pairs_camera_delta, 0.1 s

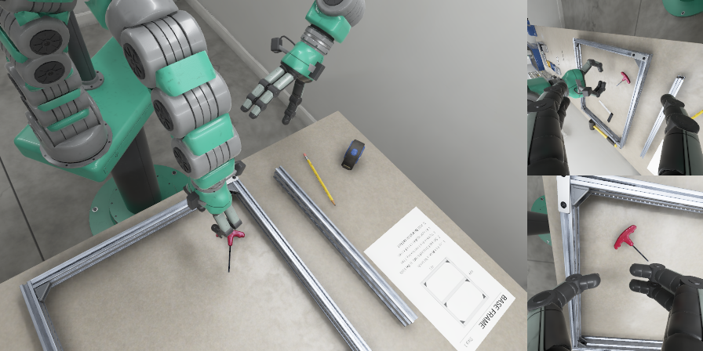R -110 88 742, -9 55 83, 73 61 -32, 36, tips 0 -27 129, 12 26 131, -12 26 131. L 15 -125 722, -53 79 31, 50 -1 87, 126, tips 0 75 145, 12 -74 147, -12 -74 147. Camera 786, 11 -55 -83

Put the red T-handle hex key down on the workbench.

R: position x=-4 y=-12 z=-11 rotation rx=+0.4 ry=-0.4 rz=+0.3 grip=-1 thumb thumb_x=+0 thumb_y=+0 thumb_z=+1 index index_x=+0 index_y=+0 index_z=+0 middle middle_x=+0 middle_y=-1 middle_z=+0 | L: rotation rx=+0.0 ry=+0.0 rz=-0.1 thumb thumb_x=+0 thumb_y=+0 thumb_z=+0 index index_x=+0 index_y=+0 index_z=+0 middle middle_x=+0 middle_y=+0 middle_z=+0
